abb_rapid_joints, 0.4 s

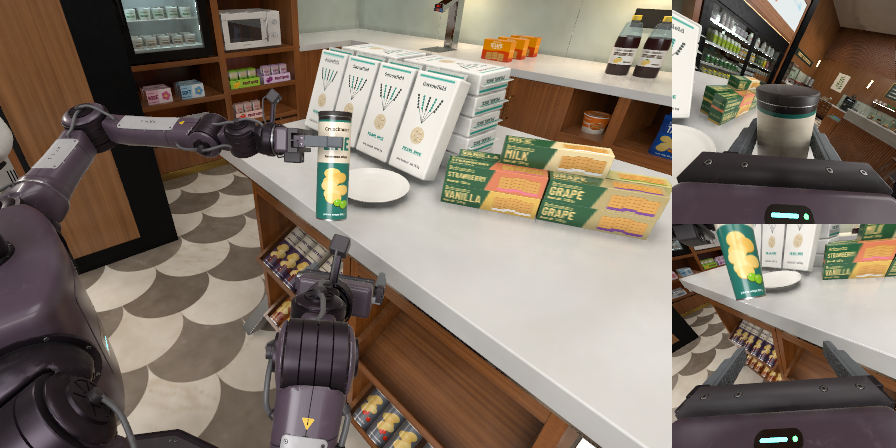R joints 25 52 4 132 -69 -14 90, 510 -158 893, 71 58 -39, 63 -78 -1, 110. L joints 118 51 -108 106 1 -4 129, 634 23 1053, 67 -74 3, -70 -61 36, 66. Torso joints 458. Camera 180 -550 1335, 51 66 -55, 79 -61 0
T_ROB_R: MoveAbsJ [24.9,52.0,4.4,132.2,-69.3,-13.9,90.1], vmax, fine, tool0;
T_ROB_R: g_MoveTo 110.0;
T_ROB_L: MoveAbsJ [117.9,51.4,-108.4,105.5,1.4,-3.7,128.6], vmax, fine, tool0;
T_ROB_L: g_MoveTo 65.6;
Set_torso [457.5];

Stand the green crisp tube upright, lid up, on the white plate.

T_ROB_R: MoveAbsJ [22.4,57.9,6.3,131.3,-68.7,-11.5,91.8], vmax, fine, tool0;
T_ROB_L: MoveAbsJ [122.2,55.2,-111.8,99.8,-2.8,-1.3,115.8], vmax, fine, tool0;
T_ROB_L: g_MoveTo 55.0;
